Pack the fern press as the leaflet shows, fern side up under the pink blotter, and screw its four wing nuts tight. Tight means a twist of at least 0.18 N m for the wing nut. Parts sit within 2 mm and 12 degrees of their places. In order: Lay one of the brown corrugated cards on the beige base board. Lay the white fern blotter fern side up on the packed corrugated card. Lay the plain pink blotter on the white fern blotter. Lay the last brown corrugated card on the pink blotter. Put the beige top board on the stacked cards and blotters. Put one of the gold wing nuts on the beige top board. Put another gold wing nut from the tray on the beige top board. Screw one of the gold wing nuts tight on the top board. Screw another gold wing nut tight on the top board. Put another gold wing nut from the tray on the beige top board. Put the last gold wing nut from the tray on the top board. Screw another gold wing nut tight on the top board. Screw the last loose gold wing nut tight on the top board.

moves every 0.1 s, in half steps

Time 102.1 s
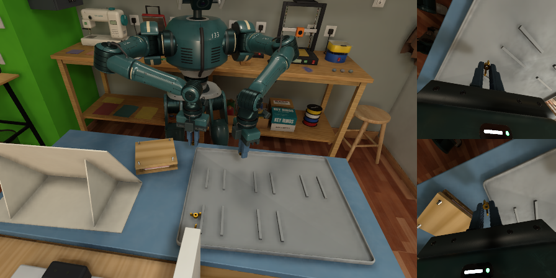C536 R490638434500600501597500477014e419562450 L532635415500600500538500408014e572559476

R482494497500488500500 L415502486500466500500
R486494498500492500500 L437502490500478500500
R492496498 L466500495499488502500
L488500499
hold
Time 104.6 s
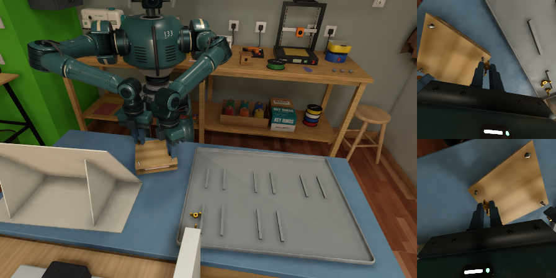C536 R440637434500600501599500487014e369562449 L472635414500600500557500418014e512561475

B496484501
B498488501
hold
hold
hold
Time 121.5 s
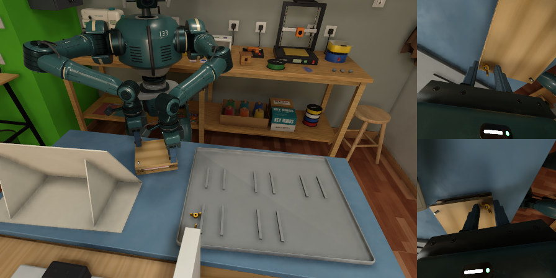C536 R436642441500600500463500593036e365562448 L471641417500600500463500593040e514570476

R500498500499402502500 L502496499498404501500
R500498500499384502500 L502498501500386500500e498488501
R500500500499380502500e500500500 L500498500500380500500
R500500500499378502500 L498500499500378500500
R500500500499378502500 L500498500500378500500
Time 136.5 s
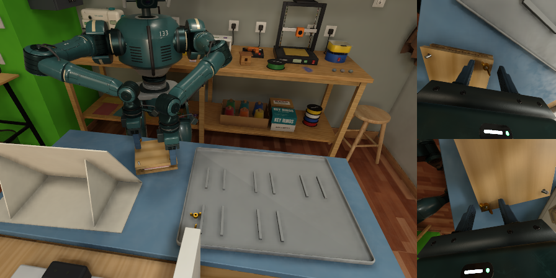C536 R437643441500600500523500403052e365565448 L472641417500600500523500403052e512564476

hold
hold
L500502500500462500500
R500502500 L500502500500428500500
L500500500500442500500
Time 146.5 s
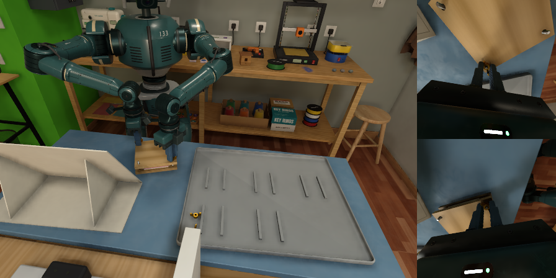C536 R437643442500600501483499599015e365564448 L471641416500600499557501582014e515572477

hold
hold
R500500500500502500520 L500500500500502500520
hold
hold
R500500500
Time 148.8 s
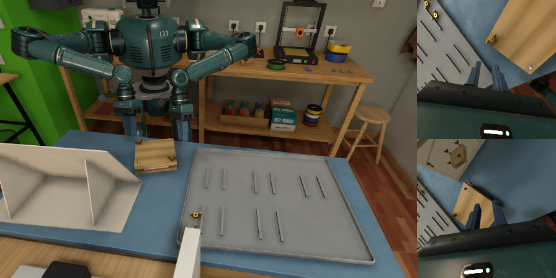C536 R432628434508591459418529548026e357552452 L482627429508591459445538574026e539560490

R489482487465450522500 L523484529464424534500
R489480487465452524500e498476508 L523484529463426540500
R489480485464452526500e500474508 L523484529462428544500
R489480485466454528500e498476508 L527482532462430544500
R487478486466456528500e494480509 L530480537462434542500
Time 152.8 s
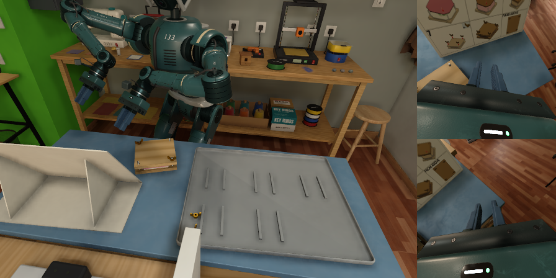C536 R369619476452567443423500564022e348545552 L423619431452567443423500564022e510571419

hold
hold
L516506486502504494500
L535512468505508487500
L559520447508514477500
L574526437512518470500
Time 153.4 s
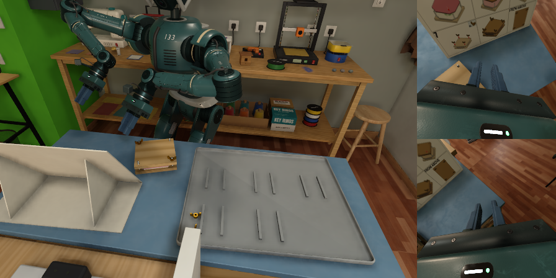C536 R369619476452567443423500564022e348545552 L430621425456573448427505568022e520570420

L583528429512520468500
L583528429512522468500e587486531
L585528427514524469500
L585528427516524471500
L585528427516524471500
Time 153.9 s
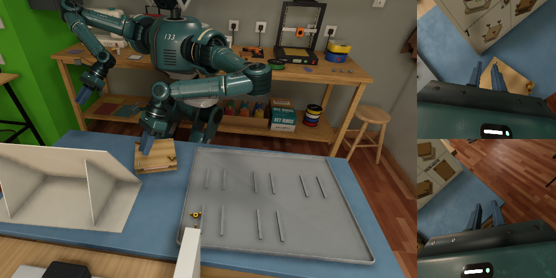C536 R369619476452567443423500564022e348545552 L449628408468587463443513581022e542568427

L585524427516524471500
L585518427515526473500
L585514427517526473500
L587512428519528474500
L585512427519528476500
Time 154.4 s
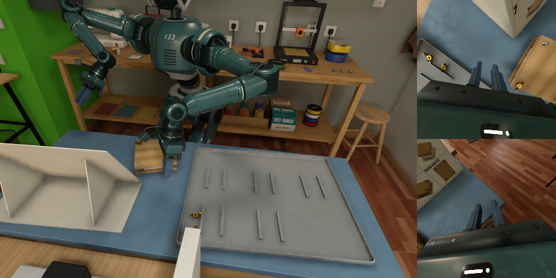C536 R369619476452567443423500564022e348545552 L473633387486598485468510594022e547569430

L585516427518524480500e480494491
L580522430515520481500
L581530428510516486500
L575538433507512489500
L565534442506508493500
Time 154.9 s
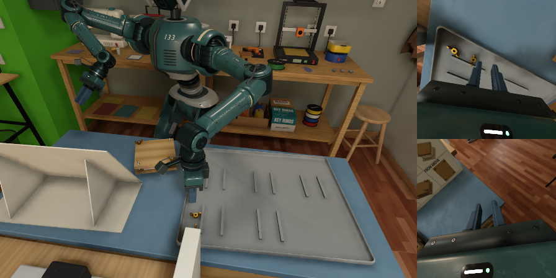C536 R369619476452567443423500564022e348545552 L494640368498600498485501599022e541569426

L544524460503506495500
L523514477
hold
hold
L500500500
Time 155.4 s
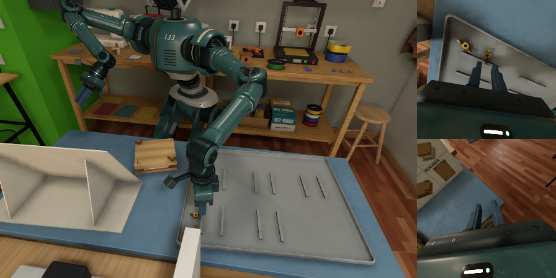C536 R369619476452567443423500564022e348545552 L499643363500600500488500599022e538571425

hold
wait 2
L490500497500504500500
L481502495500506500500
L476510496
L482516497
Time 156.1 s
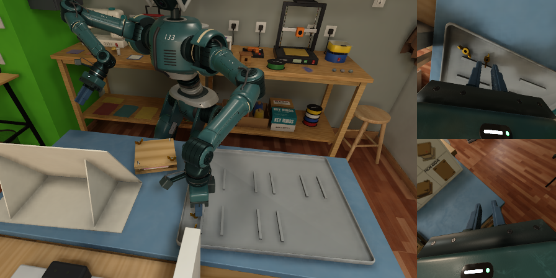C536 R369619476452567443423500564022e348545552 L496644362500600500490500600022e535571424

L490520499
L496522499
L499522498
L498518499
L500510500
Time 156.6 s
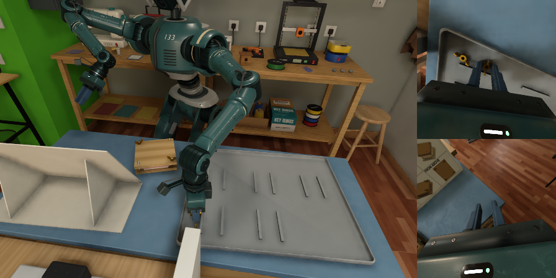C536 R369619476452567443423500564022e348545552 L495649362500600500490500599022e533573423

hold
hold
hold
L500500500499500502487
hold
hold
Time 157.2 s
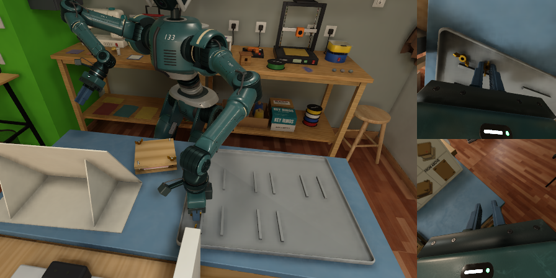C536 R369619476452567443423500564022e348545552 L495650362499600500490500600014e533574423

hold
hold
L500500500501500498495
hold
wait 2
L500492500
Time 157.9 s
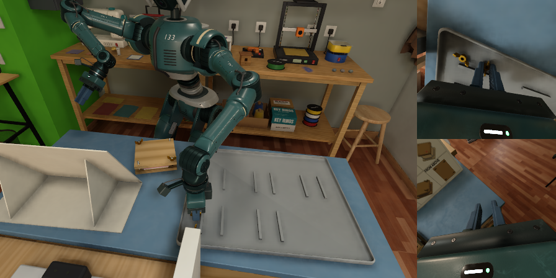C536 R369619476452567443423500564022e348545552 L495650362500600500490500600014e533574423

L500482500
L500466500
L497456503
R497500505500498500500 L488460515500494500500
R491500510500496500500e489516528 L474470535500486500500
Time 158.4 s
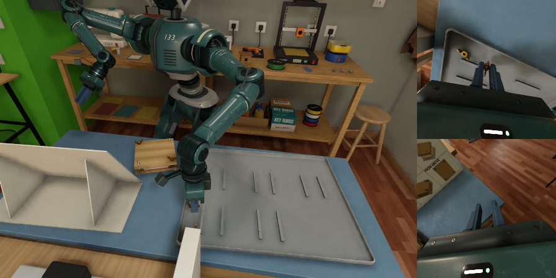C536 R369619476453567443423500564022e348545553 L493641364500600500487500599014e535571424

R483500516500494500500e482528547 L459472555500476500500e522480510
R480500522500494500500e479536558 L446466573500470500500
R477498525500492500500e483534566 L437470583501466502500
R476498527500492500500e489526567 L437480583502466501500
R475498524500492500500e493526568 L437490585502464501500
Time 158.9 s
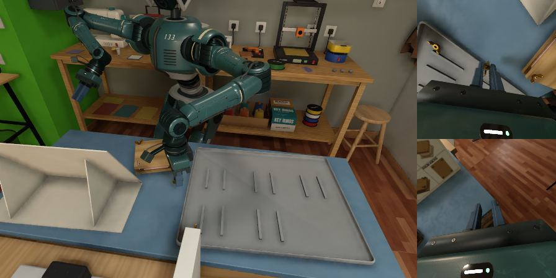C536 R364619481456567440419500559022e344553568 L481635381500600500464500593014e540567426

R475498524500492500500e497528567 L434494586500464500500
R477498525500492500500e499526566 L436494587500464500500
R477498525500492500500e504526563 L434490586502464501500
R477500525500492500500e506528566 L435486584501464502500
R475500526500494500500e508524564 L434484586499466502500
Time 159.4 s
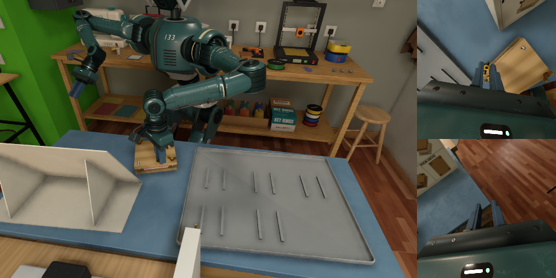C536 R358618488460567437415500553022e344560585 L464632403500600500436500577014e535565424

R475498526500494500500e512516559 L434482586500472500500
R477498525e513514553 L437482583502478501500
R480498520500498500500e512516542 L449486567502486501500
R486498515500498500500 L464490551502492501500
R492498506 L481492526500496500500
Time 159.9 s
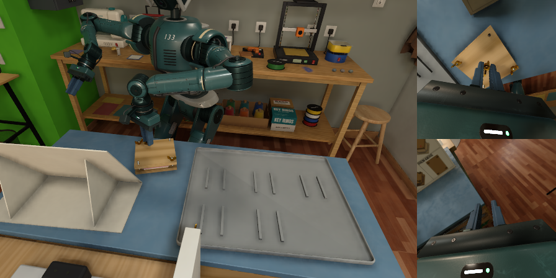C536 R352617493463567436414500550022e347564597 L450628422500600500424500565014e525562421

L494498509
hold
hold
B500500501
B499502506
B499505516
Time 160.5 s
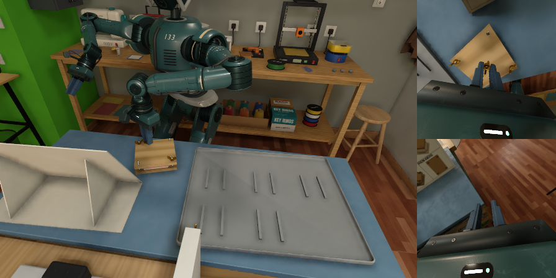C536 R352618493463567435413500550022e347564597 L450628424500600500423500564014e525562421

B497509529
B496512542
B495516553
B494518561
R500500500 B493520569
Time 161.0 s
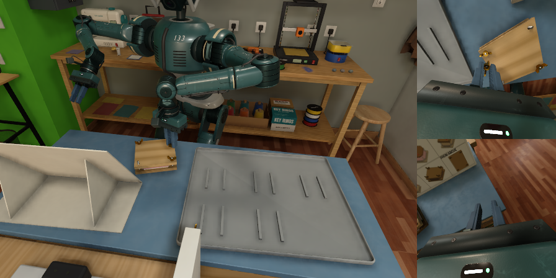C536 R368618472474567431407500536022e347564575 L476628419500600500414500551014e550562428

B492522575
B491524579
B491524581
B491524581
B491523579
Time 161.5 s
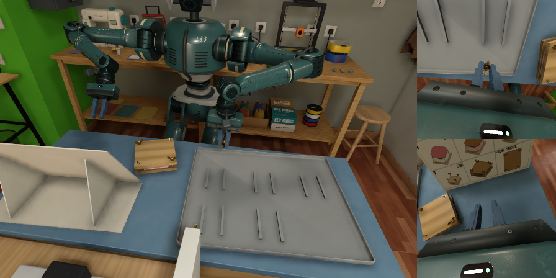C536 R404618443494567426400500508022e355564535 L523628422500600500403500525014e591562452

B492522574
B493520570
B494518561
B494515552
B496512541
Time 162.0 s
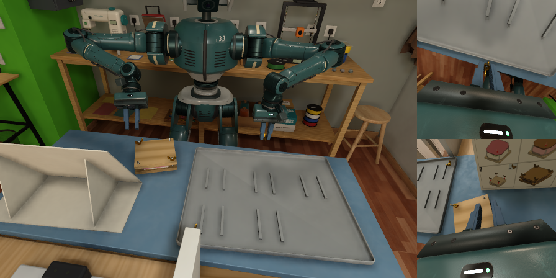C536 R437618428510567426401500486022e370564505 L557628433500600500400500503014e619562480

B497509530
B499505518
B500502508
B502502509
B503505519
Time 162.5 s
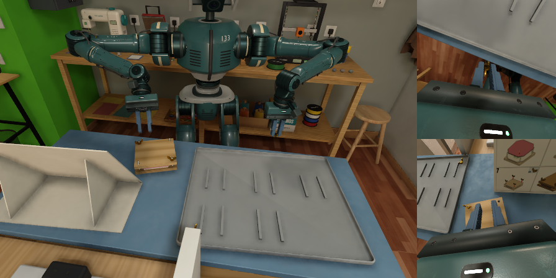C536 R450618424517567428403500478022e375564496 L569628439500600500400500495014e626562488

B506509533
B508512545
B510514554
B511516563
B512518570
